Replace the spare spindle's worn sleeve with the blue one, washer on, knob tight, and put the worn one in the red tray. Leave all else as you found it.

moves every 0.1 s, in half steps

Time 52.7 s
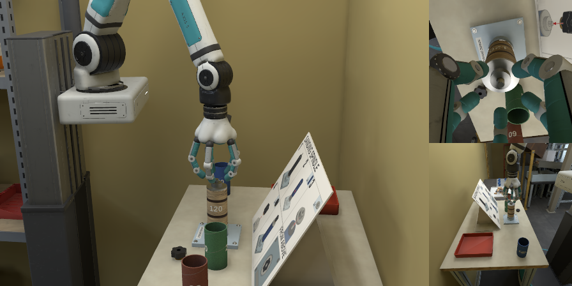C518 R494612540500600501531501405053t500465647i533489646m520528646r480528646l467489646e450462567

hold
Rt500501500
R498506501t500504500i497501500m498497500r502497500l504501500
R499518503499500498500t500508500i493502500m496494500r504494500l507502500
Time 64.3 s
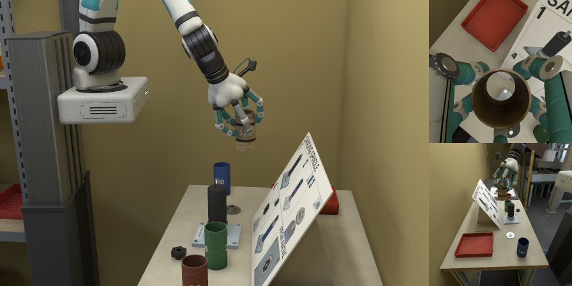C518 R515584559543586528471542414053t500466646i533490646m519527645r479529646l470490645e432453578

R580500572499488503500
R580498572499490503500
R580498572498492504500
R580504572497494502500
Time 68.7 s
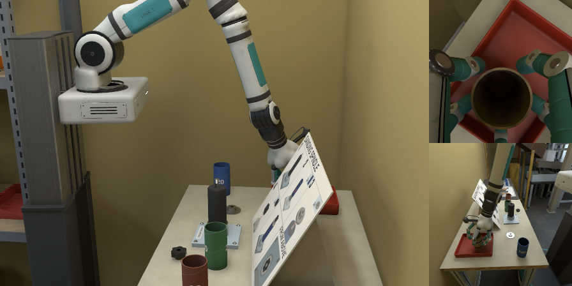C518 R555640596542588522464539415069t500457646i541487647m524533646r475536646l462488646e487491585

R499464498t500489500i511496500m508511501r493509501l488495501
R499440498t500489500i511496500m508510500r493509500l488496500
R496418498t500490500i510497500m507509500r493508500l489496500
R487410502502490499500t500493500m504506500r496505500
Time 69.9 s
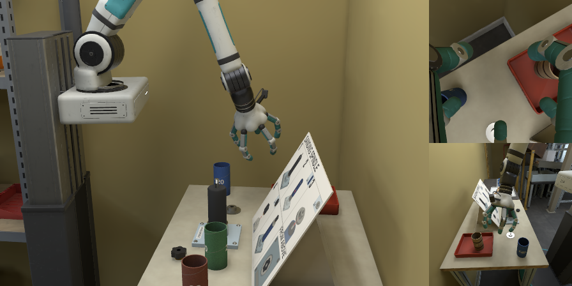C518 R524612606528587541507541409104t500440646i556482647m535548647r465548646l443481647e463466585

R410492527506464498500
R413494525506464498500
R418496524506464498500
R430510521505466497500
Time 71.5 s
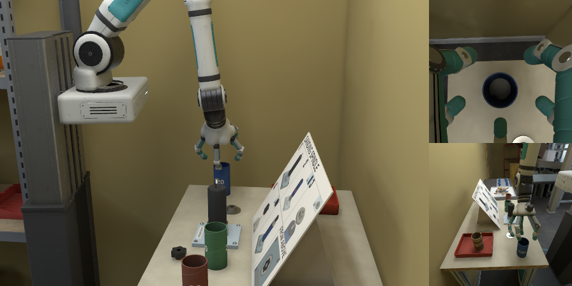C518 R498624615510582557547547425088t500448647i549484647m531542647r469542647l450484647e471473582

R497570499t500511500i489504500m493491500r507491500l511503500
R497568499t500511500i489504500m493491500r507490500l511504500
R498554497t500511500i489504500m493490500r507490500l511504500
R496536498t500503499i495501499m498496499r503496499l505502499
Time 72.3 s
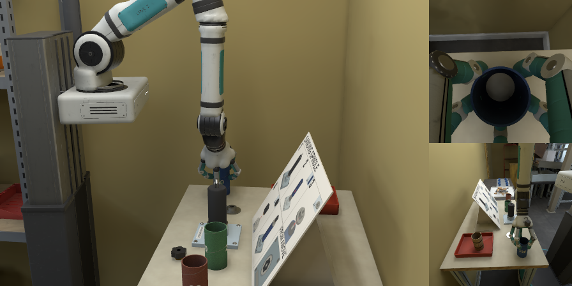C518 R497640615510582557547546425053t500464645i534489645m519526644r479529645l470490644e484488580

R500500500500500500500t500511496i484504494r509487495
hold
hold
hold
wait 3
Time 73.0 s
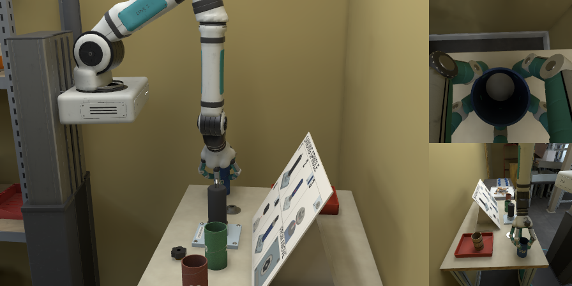C518 R498640615510582556547546425052t500465645i533489645m519526644r479528645l470490644e484487580

R498482501
R497462499
R498436497500502500500
R500414493498504501500
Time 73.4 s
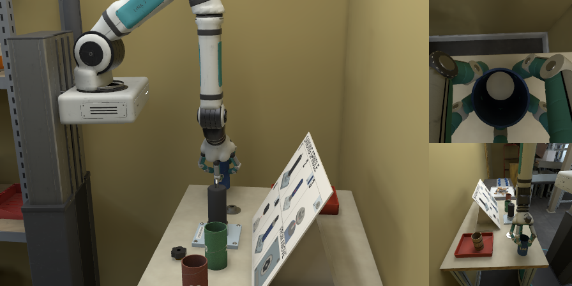C518 R498633615510582556547546424052t500465645i533490645m518525644r479528645l470491644e479481581

R502402484496508501500
R503402472496512501500
R506408455497518502500
R512416439497524502500
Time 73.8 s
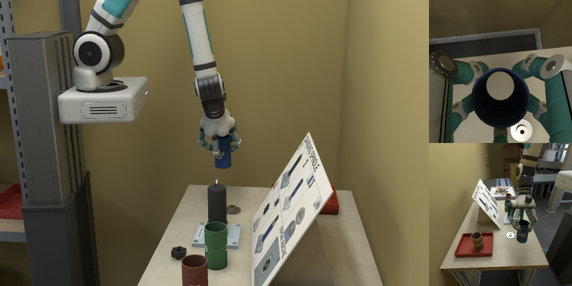C518 R499613609514584552539544419052t500465645i533490645m518525644r479528645l470491644e458464582

R514430425497528502500
R515442415497530502500l512502495
R513452409497532502500
R513458405497534502500
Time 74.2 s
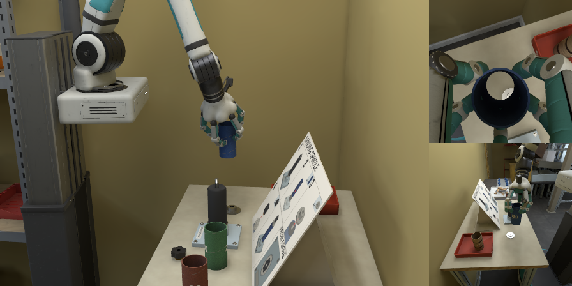C518 R502600591524585546519542411052t500465645i533490645m518525644r479528645l470490644e443456579

R506464402497534502500
R499468402497534502500
R490470400497536502500i485502495l512503495
R483474400497536502500
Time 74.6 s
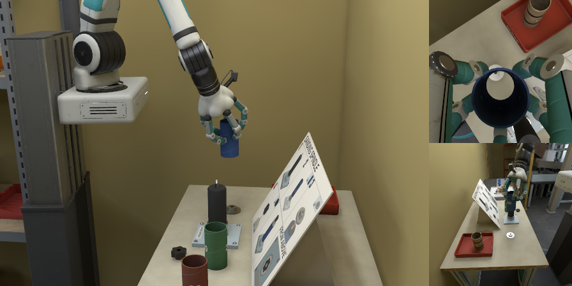C518 R503593570533587537495541409052t500465645i533490645m518525644r479529645l471490644e434454577

R476478400497534502500
R469484400495534503500
R467494404495534503500
R469510412495532503500
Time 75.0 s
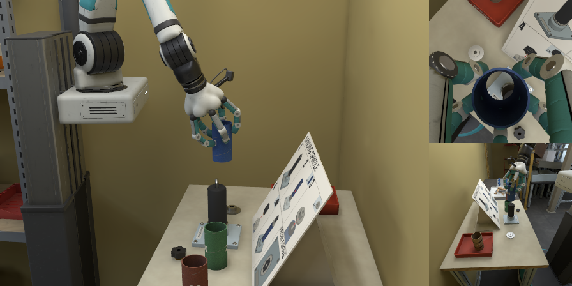C518 R497589549540588526472539412052t500465645i533490645m518525644r479529645l471490644e428453576

R479534437498524504500
R489552466498514504500
R497552488
R499538498
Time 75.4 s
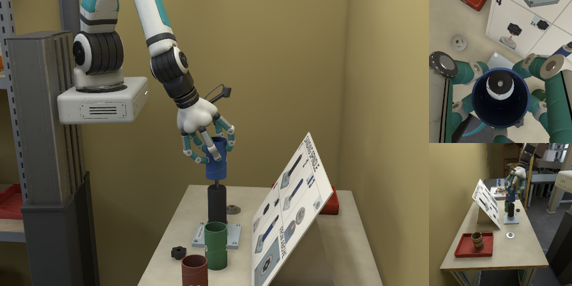C518 R494598540541589520461537416052t500465645i533490645m518525644r479529645l471490644e433456567

R498520501
hold
hold
hold
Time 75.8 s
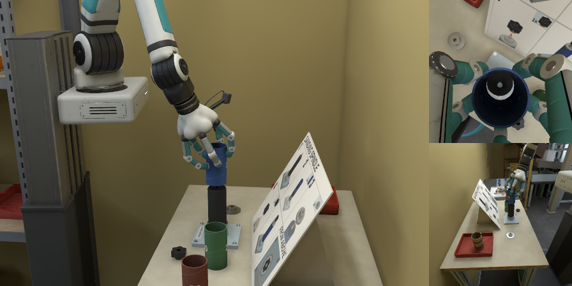C518 R494601540541589519461536416052t500465645i533490645m518525644r479529645l471490644e435457565

hold
hold
R499500503
hold
hold
R500498500
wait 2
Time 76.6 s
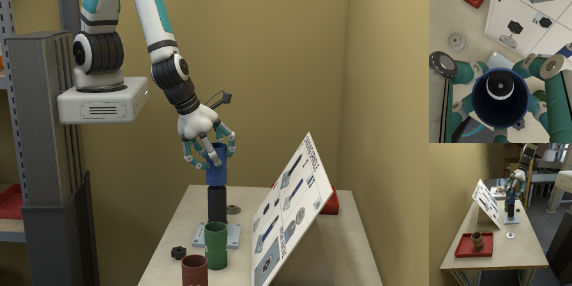C518 R494601540541589519461536416052t500465645i533490645m518525644r479529645l471490644e435457566

R497502499t500510497i484501495m494489495
R497506499501500497500
R499508498
R499506498501500497500
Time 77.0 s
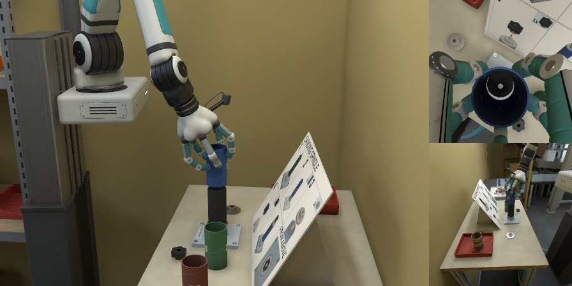C518 R494602540542589520461537416052t500464645i533489646m519525644r480528645l471490644e436457564

R498506501
R498508501501500497500
R498508501
R497508499r507488495l512502494
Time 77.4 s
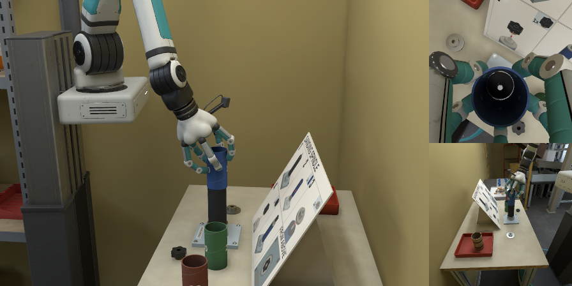C518 R494604540543588520462538416051t500464645i533489646m519525644r480528645l471490644e437458563

R497508499
R500508500
R500508500
R498508501
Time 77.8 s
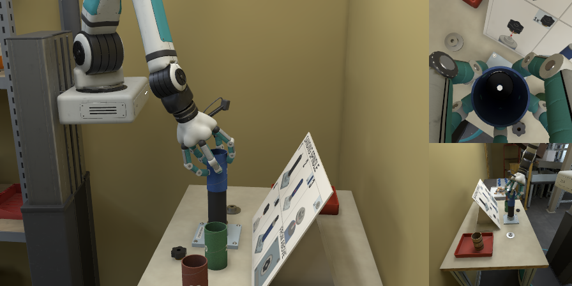C518 R494606540543588520462538416051t500464646i533488646m519524644r480528645l471490644e438459561

R498510501
R500508500
hold
hold
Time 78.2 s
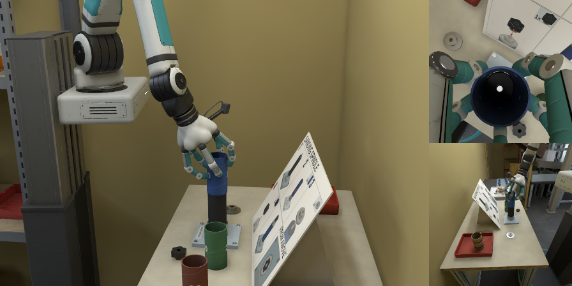C518 R494608540543588520462538416052t500464646i534488646m519525644r479528645l470489644e439460560

hold
R498518501
R498540501
R500560500
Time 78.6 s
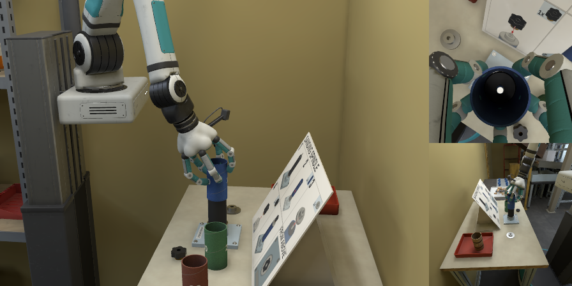C518 R494613540543588520462538416052t500464646i534488646m519525644r479528645l470489644e442462557

R500570500
R498570501
R498560501
R498544501
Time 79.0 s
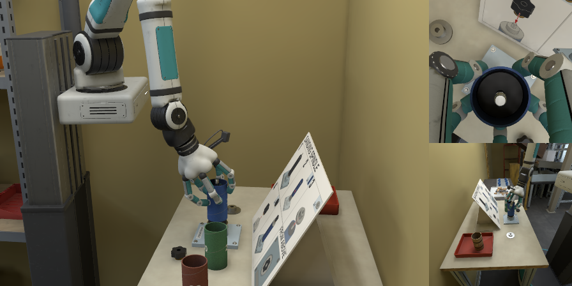C518 R494627540543588520462538416052t500464646i534488646m519525644r479528645l470489644e450472546

R500530500
R498514501
hold
Rt500512496i484504493r506490496l513503495
hold
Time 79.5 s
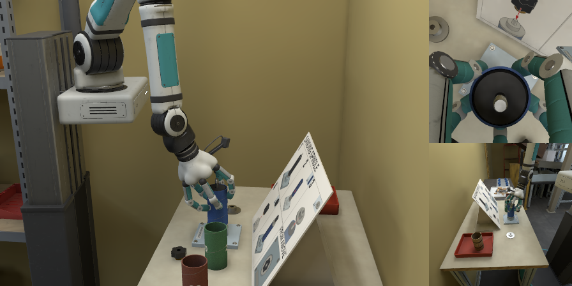C518 R494630540543588520462538416051t500464646i534488646m519524644r480527645l470489644e453475544

Rt500509497i487503495m494493496r504492497l510502496
Rt500503499i496501499m498497499r502497499l503501499
R500498500t500499500i500500501m501500500r500501500l499500500
hold
Rt500499500i500499500m500501500r499501500
Ri501499499m501501500l499500500
Rt500497500i503499499m502502500r498502500l498499500
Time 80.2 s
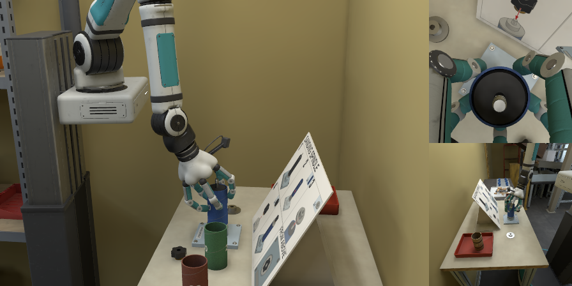C518 R494630540543588520462538416056t500461646i536487646m520526644r478529645l468488644e453475544

R499498503t500493500i508498500m505508501r495507501l492498501
R498494501t500493500i508498500m506509502r495508501l489497502
R498480501m505508502l491498502
R498462501i503500500m503505501
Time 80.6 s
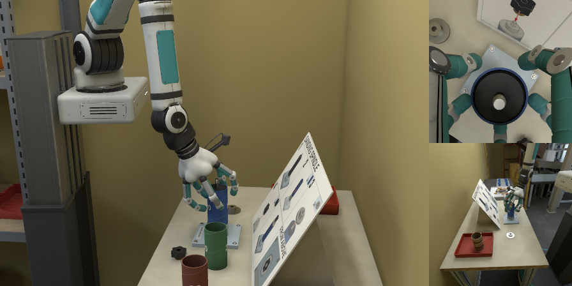C518 R494627540543588520462538416074t500454646i543485646m526535646r473536646l458486646e452474545

R498438501
R499416503m501502500
R501406512499496506500l499500500
R505410525495492511500
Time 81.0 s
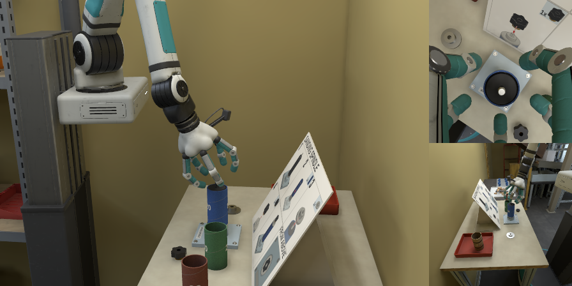C518 R494610541541589520462536415076t500454646i544486646m527537646r473537646l457486646e442462557

R515440555492482513500
R523474581490474514500
R527494593490470514500
R527500593490468514500
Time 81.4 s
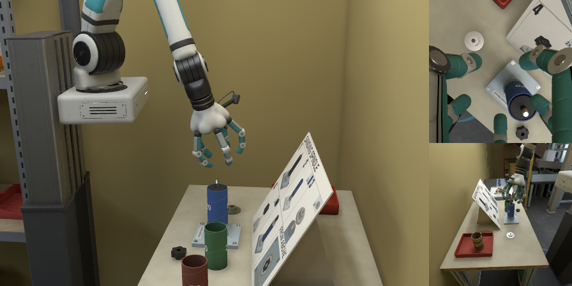C518 R499605558528594519476526406076t500454646i544486646m527537646r473537646l456486646e440457572

R524506590490468514500
R524514585489468512500
R521532578487470513500
R518552570485474513500
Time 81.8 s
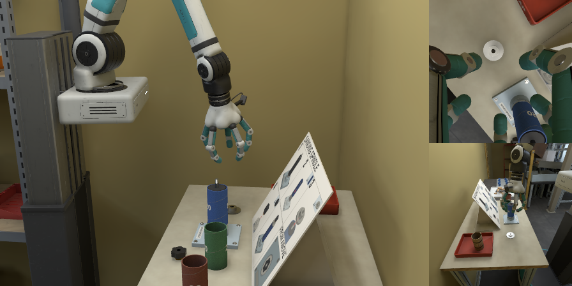C518 R503610576513598514496515401076t500454646i544486646m527537646r473537646l456486646e447458580

R514574553485478513500
R510588537485484513500
R505592518486490512500
R500586507490494510500
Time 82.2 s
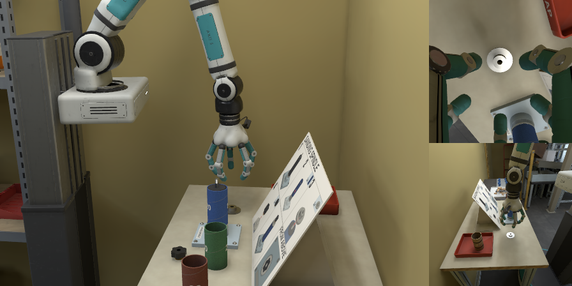C518 R505629582503600504506503400076t500454646i544486646m527537646r473537646l456486646e467469584

R497568499492496506500
R496546498493498504500
R497520499
R497504499
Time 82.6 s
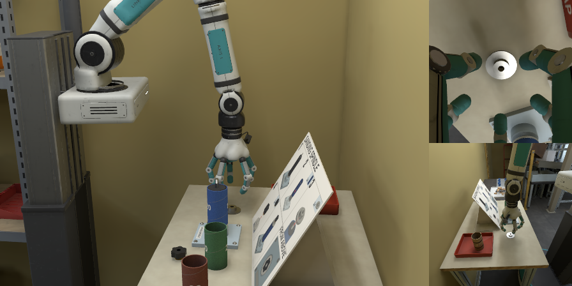C518 R505637582500600500507500400076t500454646i544486646m527537646r473537646l456486646e476477585

R499498498
hold
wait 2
R498498497
hold
